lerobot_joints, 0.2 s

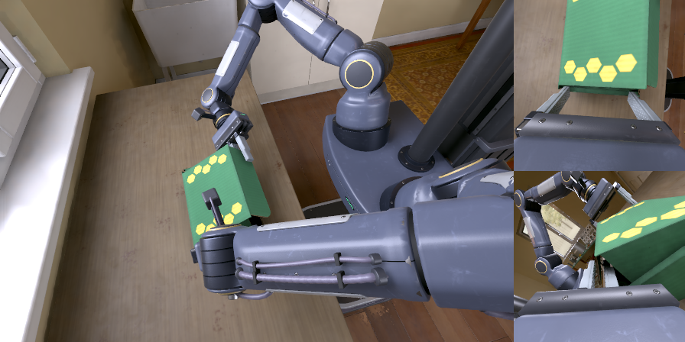R joints 47 58 43 101 26 62 -80, 419 -74 107, -16 98 -10, 69 4 -73, 15. L joints 10 35 16 97 -3 47 -82, 492 117 85, 3 -45 -89, -100 -5 0, 110. Torso joints 480. Base. Camera 460 332 612, -10 -58 -81, -97 24 -5
{"right_j1.pos": 46.7, "right_j2.pos": 58.4, "right_j3.pos": 43.1, "right_j4.pos": 101.4, "right_j5.pos": 25.7, "right_j6.pos": 61.5, "right_j7.pos": -79.6, "right_grip.pos": 14, "left_j1.pos": 10.0, "left_j2.pos": 34.9, "left_j3.pos": 15.7, "left_j4.pos": 97.0, "left_j5.pos": -3.2, "left_j6.pos": 47.3, "left_j7.pos": -82.3, "left_grip.pos": 100, "t1.pos": 479.8, "forward.pos": 0.0, "left.pos": 0.0, "turn_left.pos": 0.0}

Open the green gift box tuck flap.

{"right_j1.pos": 46.8, "right_j2.pos": 58.5, "right_j3.pos": 43.0, "right_j4.pos": 101.4, "right_j5.pos": 25.7, "right_j6.pos": 61.6, "right_j7.pos": -79.6, "right_grip.pos": 9, "left_j1.pos": 9.9, "left_j2.pos": 35.4, "left_j3.pos": 15.5, "left_j4.pos": 97.1, "left_j5.pos": -3.3, "left_j6.pos": 46.8, "left_j7.pos": -82.0, "left_grip.pos": 100, "t1.pos": 479.4, "forward.pos": 0.0, "left.pos": 0.1, "turn_left.pos": 0.0}
